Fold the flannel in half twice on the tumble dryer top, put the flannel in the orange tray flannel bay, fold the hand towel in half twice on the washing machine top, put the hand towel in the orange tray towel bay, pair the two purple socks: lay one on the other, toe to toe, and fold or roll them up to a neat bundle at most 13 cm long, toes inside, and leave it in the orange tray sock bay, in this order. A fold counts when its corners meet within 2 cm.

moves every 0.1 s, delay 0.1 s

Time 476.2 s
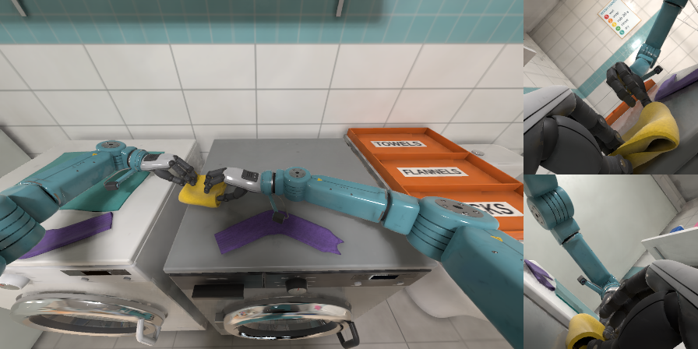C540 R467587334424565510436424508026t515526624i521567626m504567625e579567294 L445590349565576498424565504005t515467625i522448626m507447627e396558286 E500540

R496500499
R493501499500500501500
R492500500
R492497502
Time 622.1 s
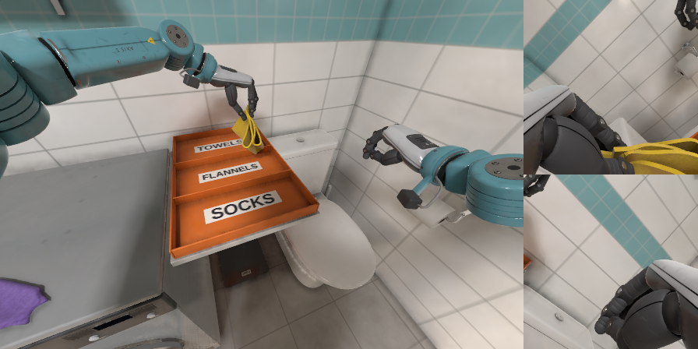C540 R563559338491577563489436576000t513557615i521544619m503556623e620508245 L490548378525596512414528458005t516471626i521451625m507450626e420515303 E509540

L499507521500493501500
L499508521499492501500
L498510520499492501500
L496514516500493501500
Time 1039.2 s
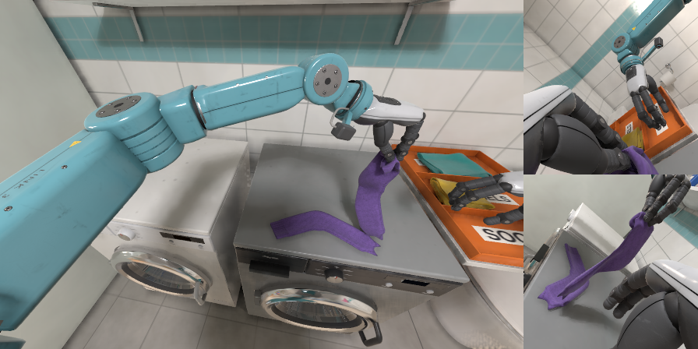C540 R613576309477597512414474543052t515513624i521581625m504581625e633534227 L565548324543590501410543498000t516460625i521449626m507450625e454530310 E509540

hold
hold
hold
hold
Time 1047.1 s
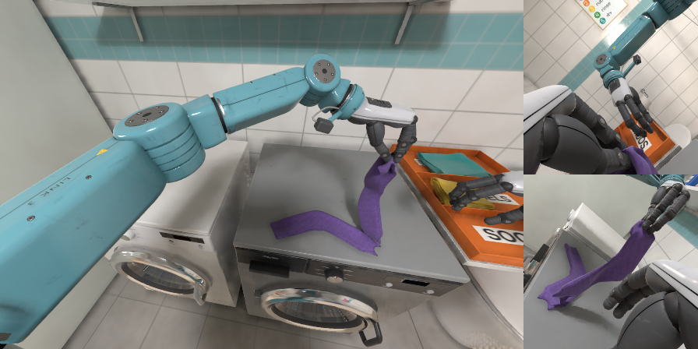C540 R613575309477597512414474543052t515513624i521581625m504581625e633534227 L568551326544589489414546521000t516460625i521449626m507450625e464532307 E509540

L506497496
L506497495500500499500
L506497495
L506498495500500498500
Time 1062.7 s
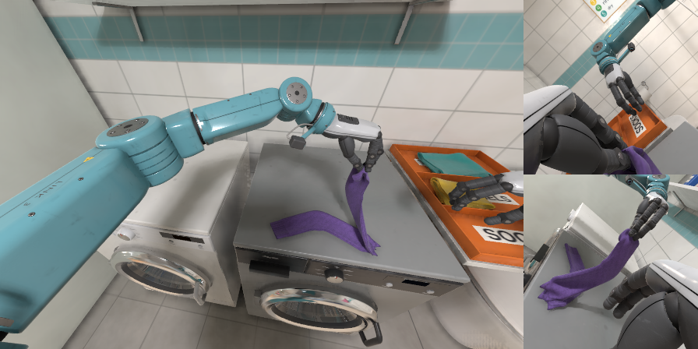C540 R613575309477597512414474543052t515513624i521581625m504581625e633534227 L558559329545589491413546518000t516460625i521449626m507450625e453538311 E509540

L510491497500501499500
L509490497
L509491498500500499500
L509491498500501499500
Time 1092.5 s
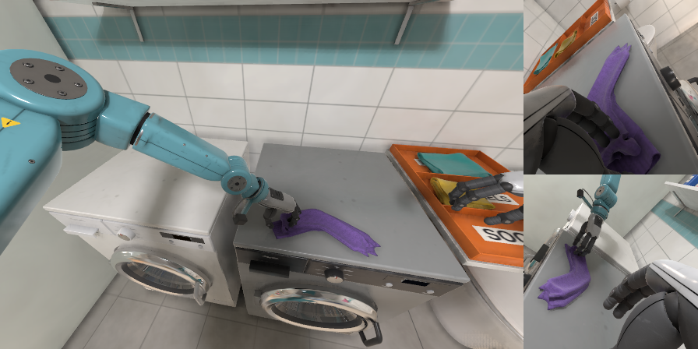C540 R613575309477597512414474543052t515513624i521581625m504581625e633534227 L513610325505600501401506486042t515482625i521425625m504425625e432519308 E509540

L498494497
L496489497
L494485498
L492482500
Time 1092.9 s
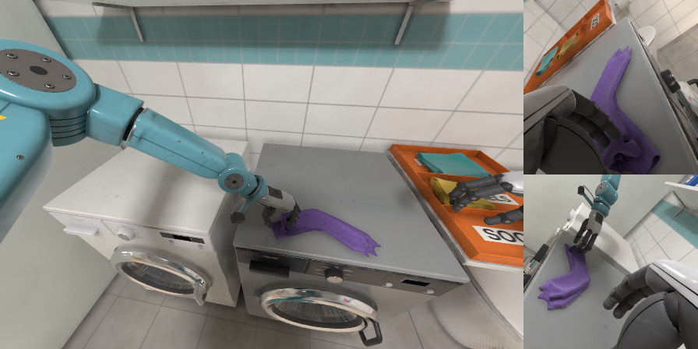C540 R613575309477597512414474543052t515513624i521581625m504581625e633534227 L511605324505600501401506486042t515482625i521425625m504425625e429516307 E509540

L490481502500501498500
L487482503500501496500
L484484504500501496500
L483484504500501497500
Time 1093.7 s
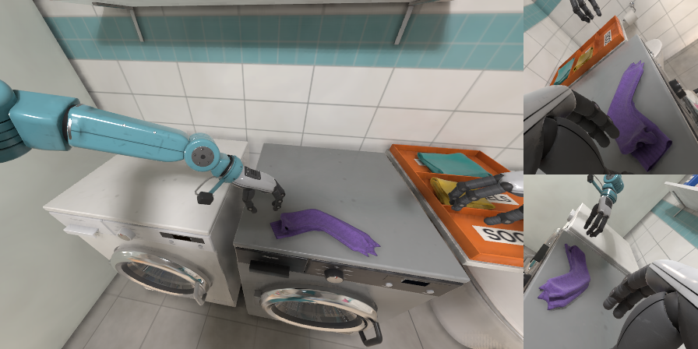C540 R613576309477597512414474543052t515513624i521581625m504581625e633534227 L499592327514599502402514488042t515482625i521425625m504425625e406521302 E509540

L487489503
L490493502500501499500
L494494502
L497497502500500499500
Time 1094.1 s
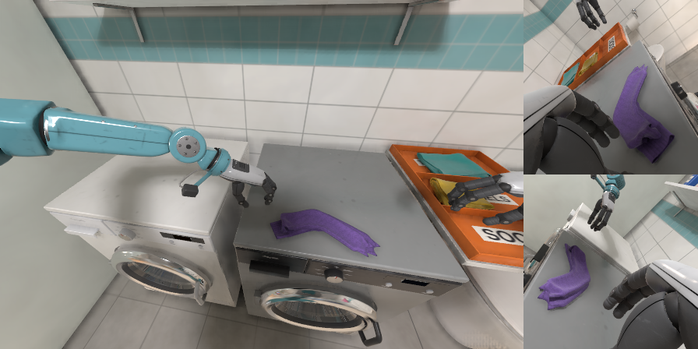C540 R613576309477597512414474543052t515513624i521581625m504581625e633534227 L495588328516599502402516489042t515482625i521425625m504425625e400524299 E509540

hold
hold
L500500500
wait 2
R495501501t500501500i500499500m500499500
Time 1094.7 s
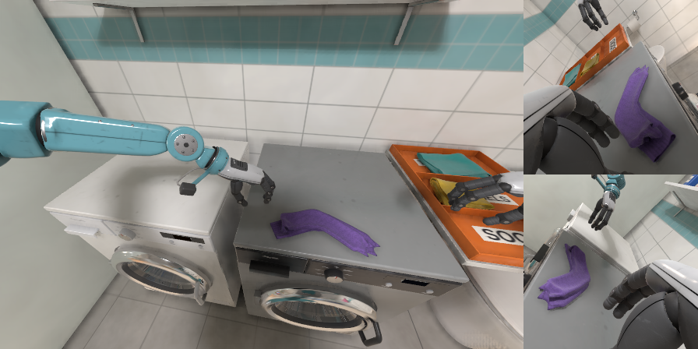C540 R613576309477597512414474543052t515513624i521581625m504581625e633534227 L494588329517599502402517489042t515482625i521425625m504425625e400524299 E509540

R489503503500499499500
R482506506
R476508508499499498500
R471510509499499498500
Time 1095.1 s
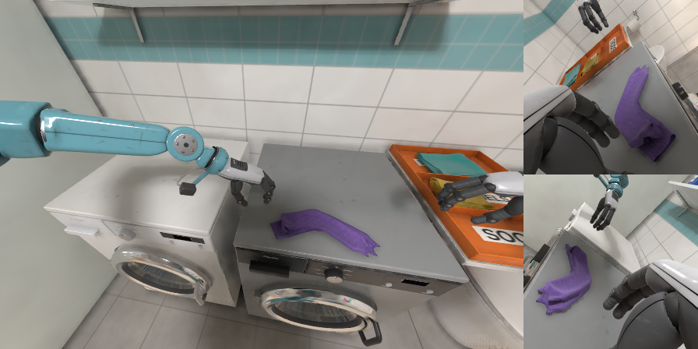C540 R606578311479597511413476543050t515514624i521580625m504580625e632533229 L494588329517599502402517489042t515482625i521425625m504425625e400524299 E509540

R467511510499498498500
R465511510499498498500
R465511511499498498500
R466511512499498498500
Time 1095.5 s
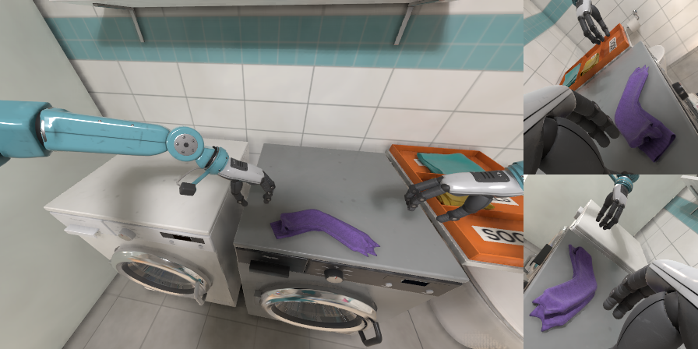C540 R592583316482598508411480540050t515514624i521580625m504580625e631532235 L494588329517599502402517489042t515482625i521425625m504425625e400524299 E509540

R467512512499498497500
R467513511499498497500
R467513510499498497500
R468513510499498497500
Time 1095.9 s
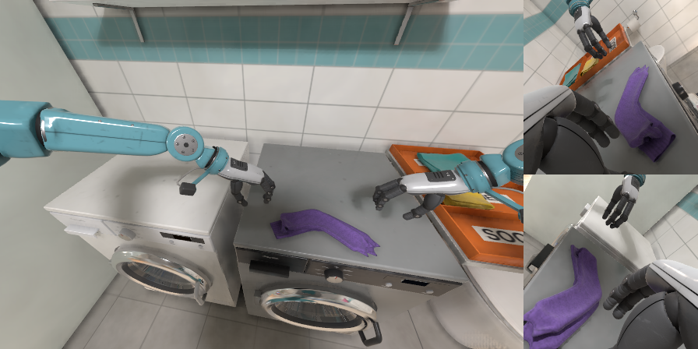C540 R578588320486599506409485538050t515514624i521580625m504580625e628530245 L494588329517599502402517489042t515482625i521425625m504425625e400524299 E509540

R467514510499498497500
R467516510499498497500
R467517509499498496500
R467517508499498496500
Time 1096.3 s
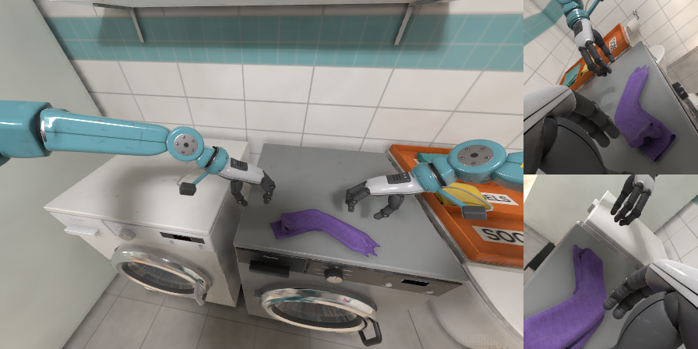C540 R564595325491600503407491535050t515514624i521580625m504580625e622528257 L494588329517599502402517489042t515482625i521425625m504425625e400524299 E509540

R469517508499498496500
R473517508499498496500
R477516506499498496500
R483513504499499496500
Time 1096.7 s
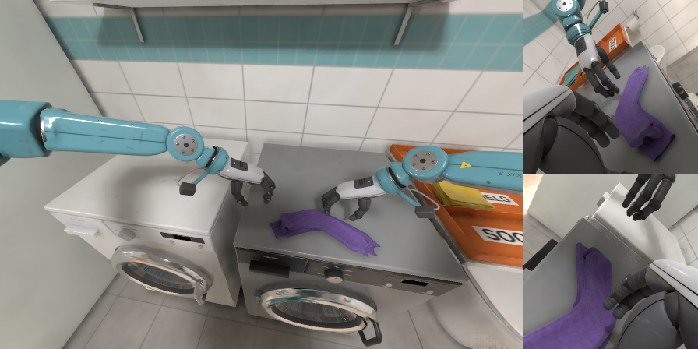C540 R552602328497600501406497533050t515514624i521580625m504580625e614527267 L494588329517599502402517489042t515482625i521425625m504425625e400524299 E509540

R489510502499499497500
R495506501
hold
hold
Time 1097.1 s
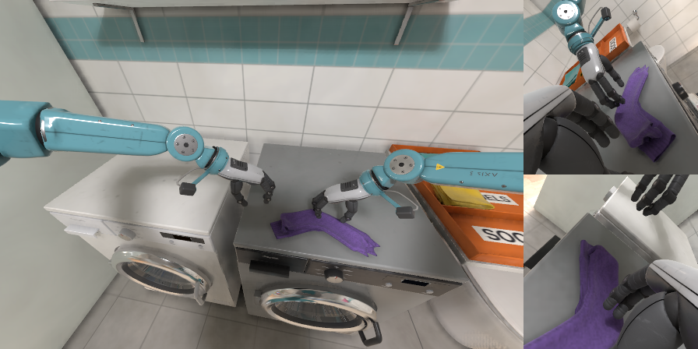C540 R550605328500600500405500532050t515514624i521580625m504580625e611527271 L494588329517599502402517489042t515482625i521425625m504425625e400524299 E509540

hold
R500506501
R500512502
R500514503 L500500500
R500512503
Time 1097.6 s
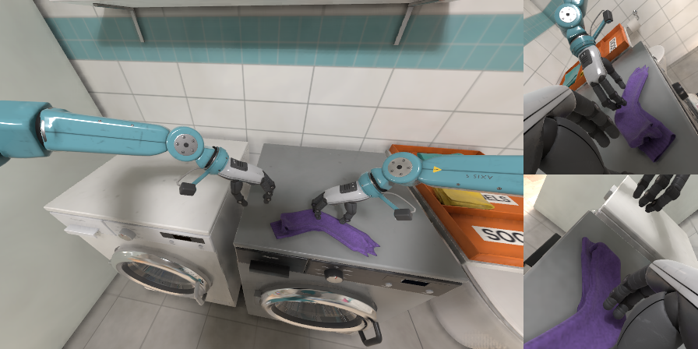C540 R550608329500600500405500532050t515514624i521580625m504580625e610530272 L494588329517599502402517489042t515482625i521425625m504425625e400524299 E509540

R500508502
hold
hold
hold
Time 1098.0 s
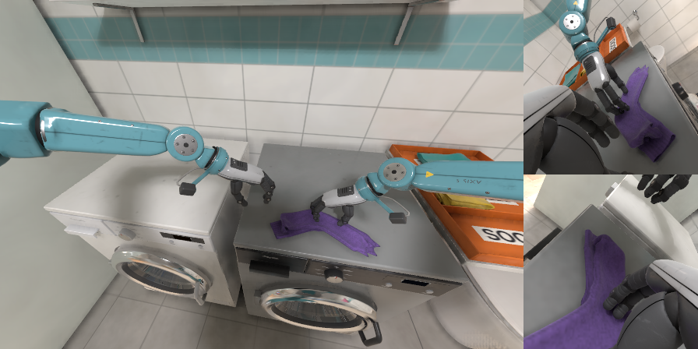C540 R550611329500600500405500532050t515514624i521580625m504580625e610531272 L494588329517599502402517489042t515482625i521425625m504425625e400524299 E509540

hold
R500501500
R500503500
R500504500
R500503500
R500503500
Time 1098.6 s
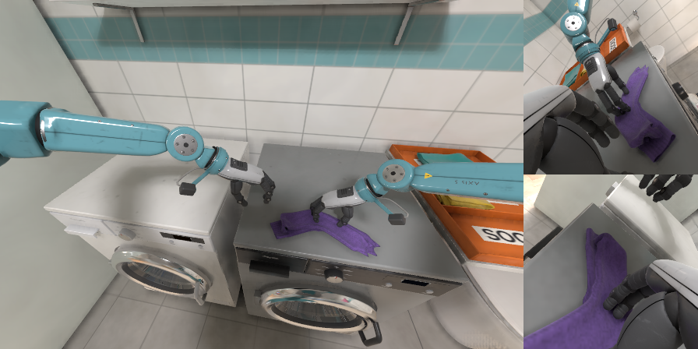C540 R550612329500600500405500532050t515514624i521580625m504580625e610532273 L494588329517599502402517489042t515482625i521425625m504425625e400524299 E509540

R500504500
R500504500
hold
R501504500
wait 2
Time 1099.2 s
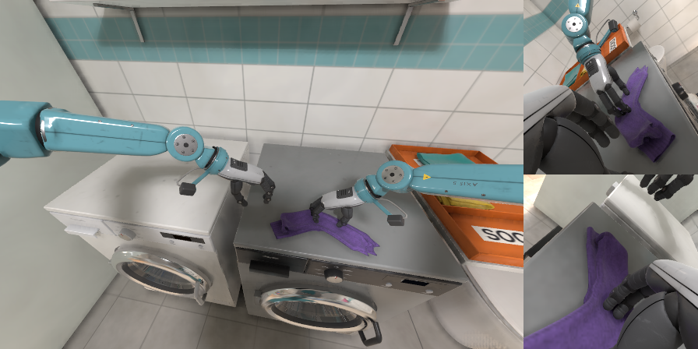C540 R550613330500600501405500532050t515514624i521579625m504579625e610532273 L494588329517599502402517489042t515482625i521425625m504425625e400524299 E509540

Rt500502500i500498500m500498500
Rt500505500i500495500m500495500
hold
Ri500495500m500496500
Rt500504500i500495500m500496500
Rt500504500i500495500m500496500
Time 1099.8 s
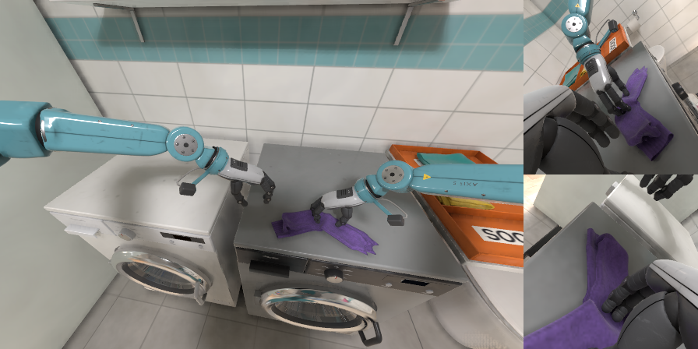C540 R550613330500600501405500532041t515518624i521574625m504574625e610532273 L494588329517599502402517489042t515482625i521425625m504425625e400524299 E509540

R500503499i500495500m500496500
Rt500504500i500495500m500496501
R501504499t500504500i500495500m500496501
Rt500504500i500495500m500496500
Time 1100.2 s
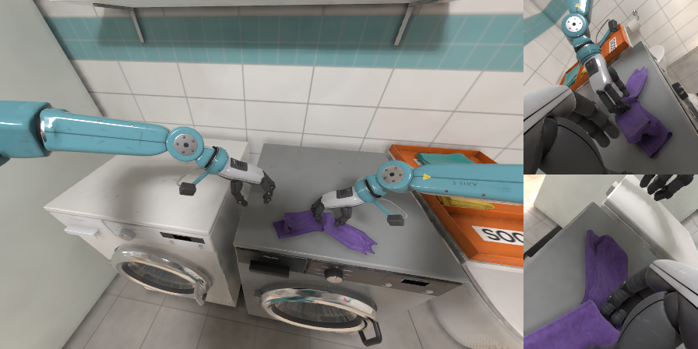C540 R549613330500600501405500532032t515521624i521568625m504569625e610532273 L494588329517599502402517489042t515482625i521425625m504425625e400524299 E509540

Rt500504500i500495500m500495500
Rt500504500i500495500m500495500
Rt500504500i500495500
Rt500505500i500495500m500496500
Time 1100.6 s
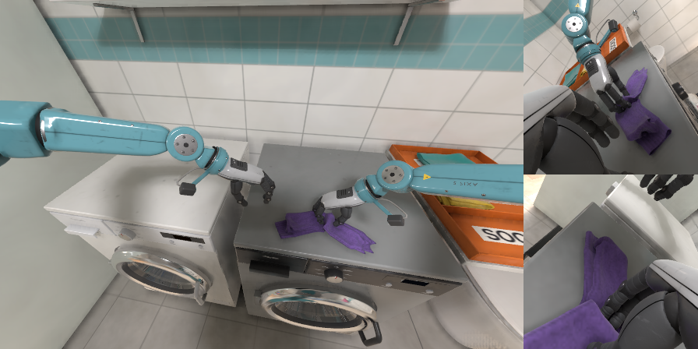C540 R550613330500600501405500532023t515524624i521563625m504563625e610532273 L494588329517599502402517489042t515482625i521425625m504425625e400524299 E509540

Rt500505500i500495500m500496500
R501503500t500505500i500495500m500496500
Rt500505500i500495500m500496501
R500504499t500505500i500494500m500496501
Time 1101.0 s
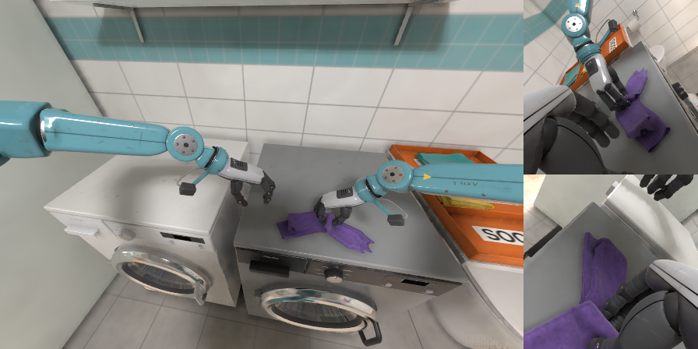C540 R550613330500600500405500532014t515529624i521557626m504558625e610532273 L494588329517599502402517489042t515482625i521425625m504425625e400524299 E509540

R500504499t500505500i500494500m500496500
Rt501506500i500494500m500495500
Rt501506500i500493499m500495500
Rt501507500i500494498m500495500
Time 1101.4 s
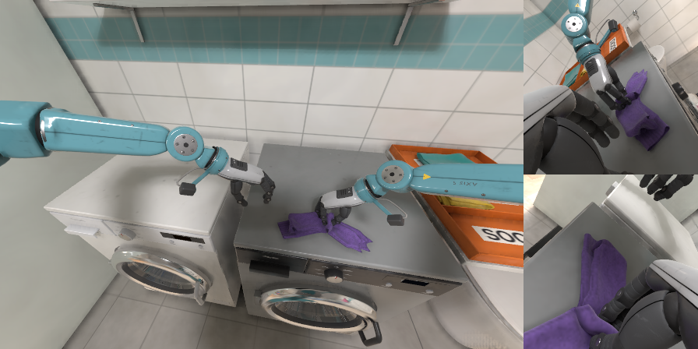C540 R549613330500600501405500532005t514532625i522552626m504553626e610532273 L494588329517599502402517489042t515482625i521425625m504425625e400524299 E509540

R501503499t501503499m500495500
Ri500498499m500494499
Rt501510498i499495499m500497499
Rt501515497i499494498m500498498
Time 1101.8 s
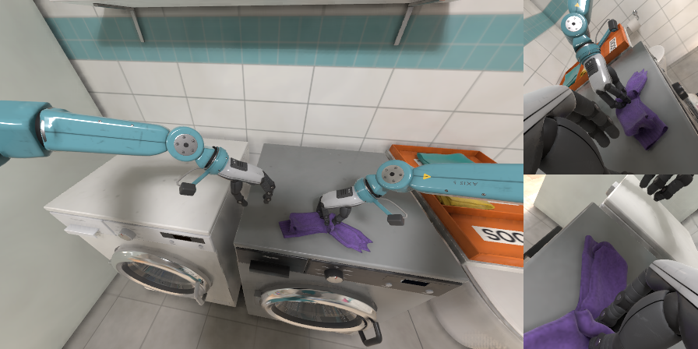C540 R549613330500600501405500532003t514530625i522548625m504550626e610532273 L494588329517599502402517489042t515482625i521425625m504425625e400524299 E509540

Rt502517496i499492497m500498498
Rt502519495i498490496m500496498
Rt503527490i497483492m501492496
Rt505538482i496476487m501488493
Rt505538482
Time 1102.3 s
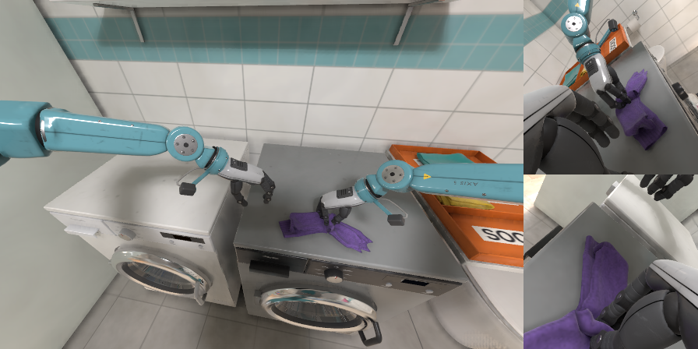C540 R550613330500600500405500532001t514534625i522549625m503551626e610532273 L494588329517599502402517489042t515482625i521425625m504425625e400524299 E509540

Rt505538482
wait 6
R500500500
R500499500
R500496500
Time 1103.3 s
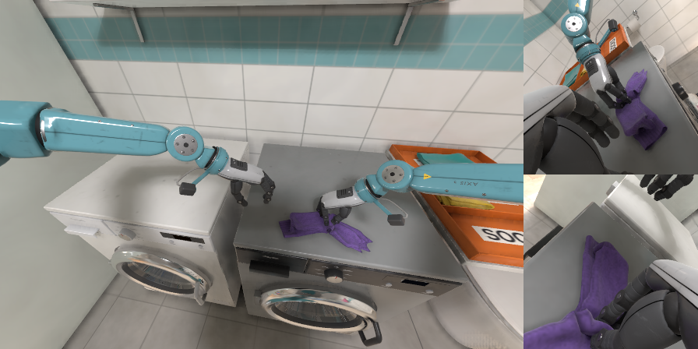C540 R550612330500600500405500532001t514534625i522550625m502550625e610532273 L494588329517599502402517489042t515482625i521425625m504425625e400524299 E509540

R500492499
R500488499
R501487500
R501487501
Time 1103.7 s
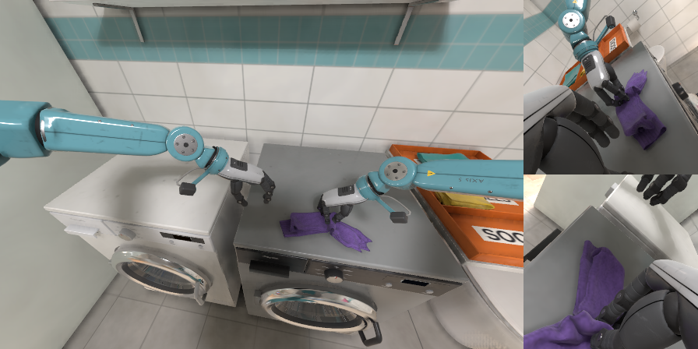C540 R550609329500600500405500532001t514534625i522550625m502550625e610529272 L494588329517599502402517489042t515482625i521425625m504425625e400524299 E509540

R500487500
R500487499
R500487500
R499489500
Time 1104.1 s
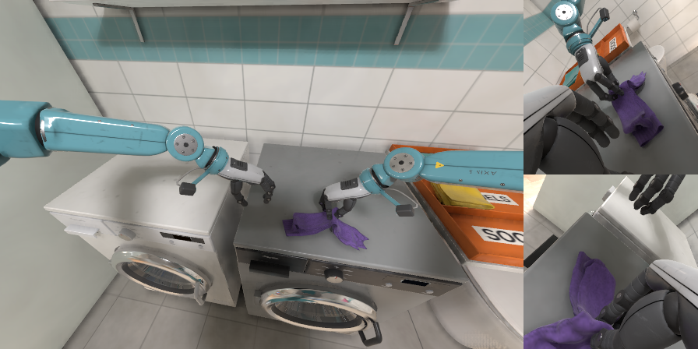C540 R550603329500600500405500532001t514534625i522550625m502550625e611526271 L494588329517599502402517489042t515482625i521425625m504425625e400524299 E509540

R499490500
R500492501
R500494501
hold
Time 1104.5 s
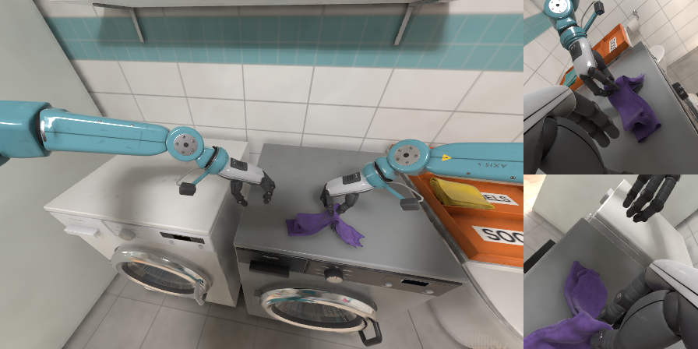C540 R550599329500600500405500532001t514534625i522550625m502550625e611525270 L494588329517599502402517489042t515482625i521425625m504425625e400524299 E509540

R500499500
hold
hold
hold
R500497500
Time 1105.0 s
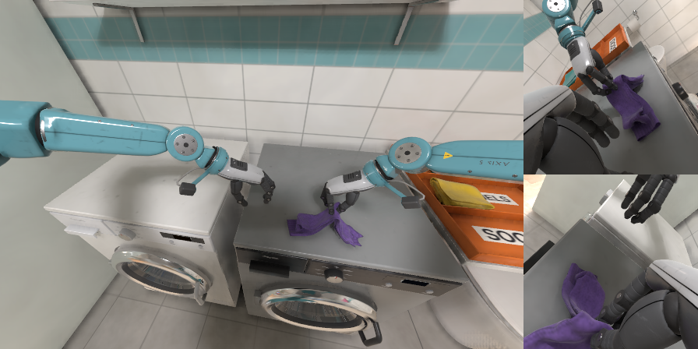C540 R550599329500600500405500532001t514534625i522550625m502550625e611524270 L494588329517599502402517489042t515482625i521425625m504425625e400524299 E509540

R501493500
R501489499
R501486499
R501484500
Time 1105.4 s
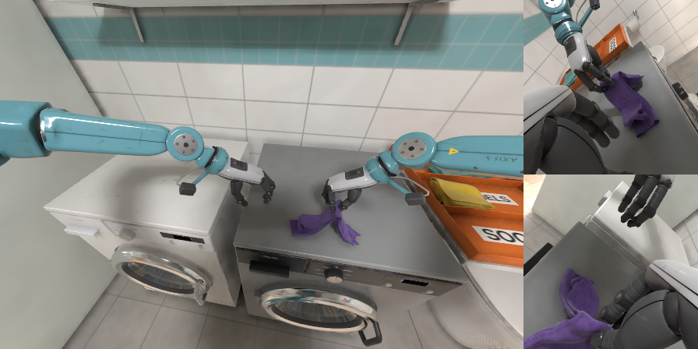C540 R550594329500600500405500532001t514534625i522550625m502550625e611522269 L494588329517599502402517489042t515482625i521425625m504425625e400524299 E509540

R501481501
R501481500499500500500
R501481499
R501481499
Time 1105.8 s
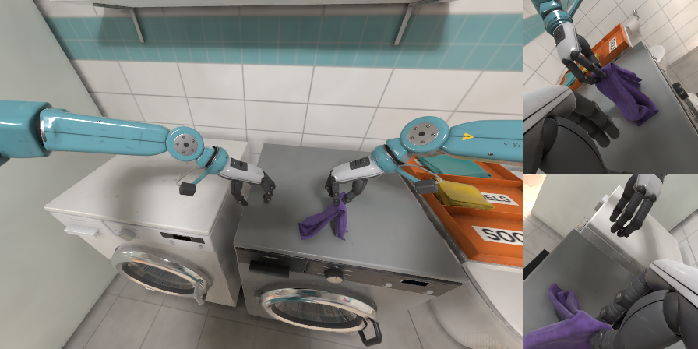C540 R551586329500600500405500532001t514534625i522550625m502550625e612519267 L494588329517599502402517489042t515482625i521425625m504425625e400524299 E509540

R501481499
R501481500
R501480501
R501480501
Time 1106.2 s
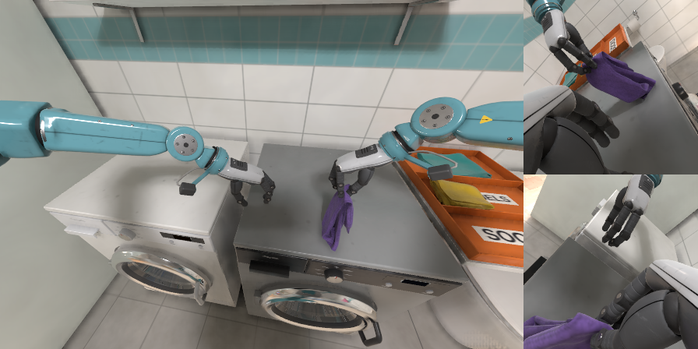C540 R551578329500600500405500532001t514534625i522550625m502550625e612516265 L494588329517599502402517489042t515482625i521425625m504425625e400524299 E509540

R500481500
R501480500
R501480500
R501480500
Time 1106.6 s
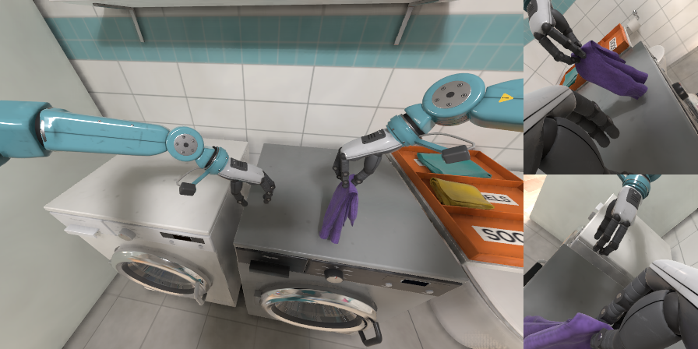C540 R551570329500600500405500532001t514534625i522550625m502550625e611513264 L494588329517599502402517489042t515482625i521425625m504425625e400524299 E509540

R501481500
R501482500
R500485500
R500488500
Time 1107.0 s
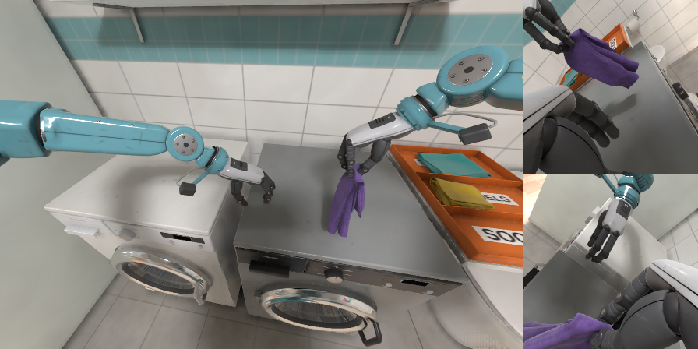C540 R552562329500600499405500532001t514534625i522550625m502550625e611510263 L494588329517599502402517489042t515482625i521425625m504425625e400524299 E509540

R501491500
hold
hold
hold
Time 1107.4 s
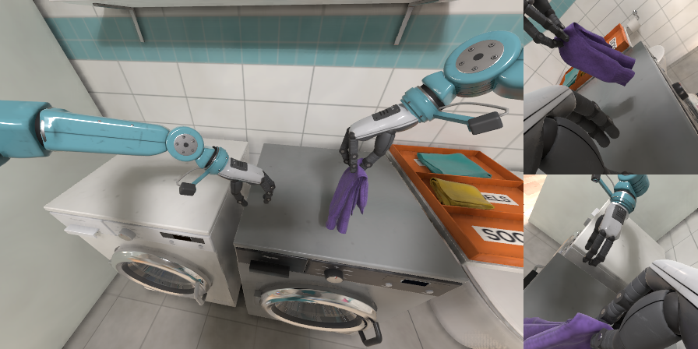C540 R552560329500600499405500532001t514534625i522550625m502550625e610509263 L494588329517599502402517489042t515482625i521425625m504425625e400524299 E509540

hold
R500500500
hold
hold
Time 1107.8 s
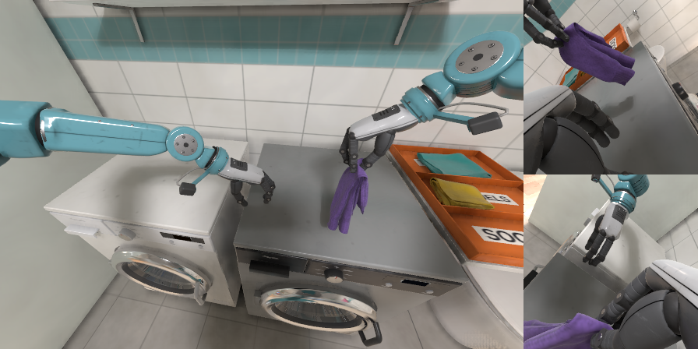C540 R552560329500600499405500532001t514534625i522550625m502550625e610509263 L494588329517599502402517489042t515482625i521425625m504425625e400524299 E509540

hold
hold
hold
hold
